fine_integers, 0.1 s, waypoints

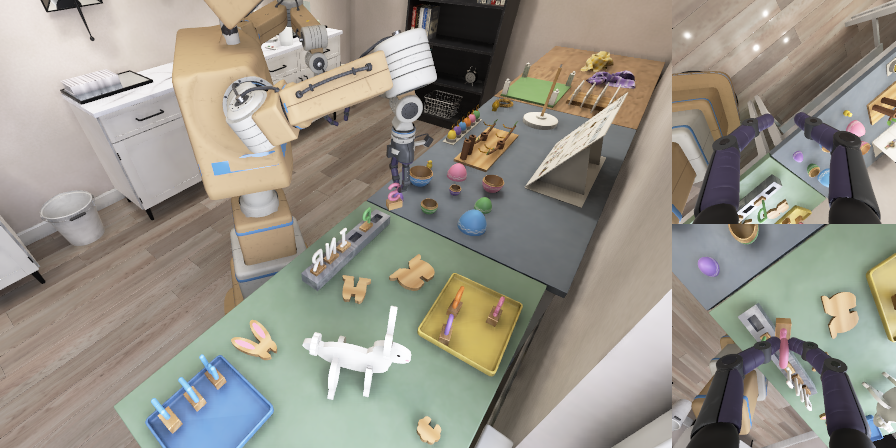R 387 -215 967, 3 0 -100, -2 -100 0, 6, tips 0 -11 146, 0 11 147. L 369 261 958, 35 -2 -94, 94 1 35, 23, tips 0 20 146, 0 -20 147. Base. Camera -12 -940 1547, 21 72 -66, 95 -30 -2
38712,-21534,96724,31380,-336,410,577,0,-1128,14599,0,1109,14684,36919,26110,95817,20201,20253,3444,2325,0,2032,14626,0,-1953,14690,0,0,0

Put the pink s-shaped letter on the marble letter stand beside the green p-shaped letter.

36699,-14609,95724,30652,7529,474,0,0,-695,14365,0,368,14363,36919,26110,95817,20213,20206,3305,2331,0,2070,14628,0,-2083,14689,13,-4,12
